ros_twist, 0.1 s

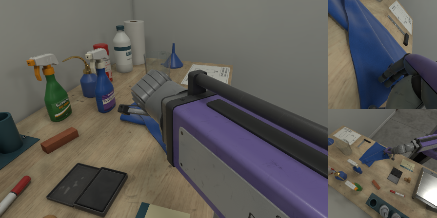R 393 -441 28, -12 2 -99, -7 -100 -2, 45, tips 15 18 122, 21 78 123, 4 77 123, -13 78 120, -27 79 107. Camera 278 4 405, 27 -82 -50, -95 -31 -1

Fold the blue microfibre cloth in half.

twist: {linear: {x: 0.000, y: -0.002, z: -0.036}, angular: {x: 0.00, y: 0.00, z: 0.00}}
gripper: {position: 0.044}
thumb: {thumb_x: 0.000, thumb_y: 0.016, thumb_z: 0.000}
index: {index_x: 0.000, index_y: -0.010, index_z: 0.000}
middle: {middle_x: 0.000, middle_y: 0.000, middle_z: 0.000}
ring: {ring_x: 0.000, ring_y: -0.016, ring_z: 0.000}
little: {little_x: 0.000, little_y: -0.011, little_z: 0.000}
